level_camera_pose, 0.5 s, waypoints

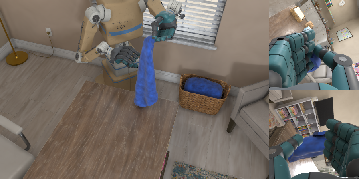R 0 1154 1329, 86 4 -51, -10 -97 -24, 55, tips 0 -42 180, 43 39 183, 14 39 183, -14 39 183, -43 39 183. L 118 819 1144, -44 18 -88, -51 -85 8, 0, tips 0 11 180, 43 -8 184, 14 -8 184, -14 -8 184, -43 -8 184. Camera 2145, 0 73 68, 100 0 0
R500789582586504449490403476055t500500500i500500500m500500500r500500500l500500500 L530705536456518412449415508000t500500500i500500500m500500500r500500500l500500500

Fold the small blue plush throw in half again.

R498790578586499448474413459055i500500501m500500501r500500501l500500501 L530705533463518409448415505000t500475487i500510496m500510496r500511496l500510496
